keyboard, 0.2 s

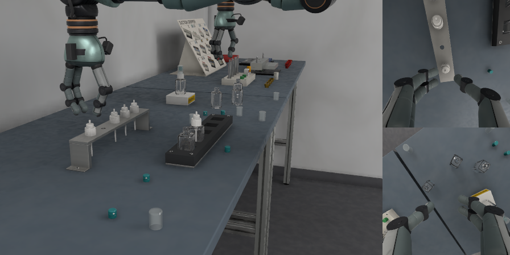R 119 151 1446, 0 100 0, -70 0 -72, 45, tips 0 -32 145, 12 30 146, -12 30 147. L -212 195 812, 0 100 0, 86 0 -51, 29, tips 0 23 145, 12 -23 147, -12 -22 147. Base. Camera 1164, 0 28 96, 100 0 0

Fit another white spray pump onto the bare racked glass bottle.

L> f2 w1
